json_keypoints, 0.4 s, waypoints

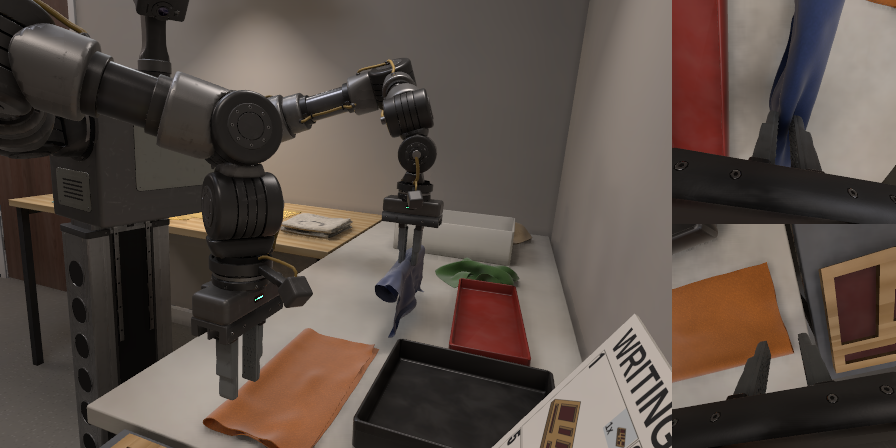R 557 -256 863, 0 0 -100, 15 -99 0, 33. L 559 207 907, 0 0 -100, -98 -20 0, 14. Base. Camera 902 -599 1161, -53 82 -22, 83 55 5
{"right": {"points": [557.1, -256.0, 982.8, 552.9, -230.3, 862.8, 561.0, -282.4, 862.9]}, "left": {"points": [558.6, 206.9, 1026.9, 541.7, 203.3, 906.9, 575.4, 210.1, 906.9]}, "base": [0.0, 0.0, 0.000]}

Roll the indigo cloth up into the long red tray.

{"right": {"points": [574.0, -214.5, 983.2, 567.8, -189.4, 863.1, 579.7, -240.8, 863.3]}, "left": {"points": [541.9, 247.0, 1027.1, 529.7, 243.4, 907.1, 554.0, 250.1, 907.1]}, "base": [0.0, 0.0, -0.062]}
